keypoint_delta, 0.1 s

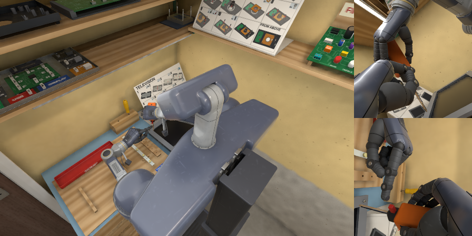R -148 788 773, 0 73 68, -100 0 0, 36, tips 16 21 124, 21 72 125, 4 72 125, -12 71 122, -27 71 109. L -186 873 709, 57 54 61, -37 84 -40, 0, tips 33 -78 95, 28 -106 124, 5 -40 64, -10 -37 59, -22 -38 55. Base. Camera 1828, 0 72 69, 100 1 0

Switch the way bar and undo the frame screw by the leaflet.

R500499500486500499515501499t500537486i499479493m500489497r501493498l500499500 L500501503t500501501i500496497m500500501r500500501l500500501 B500500500
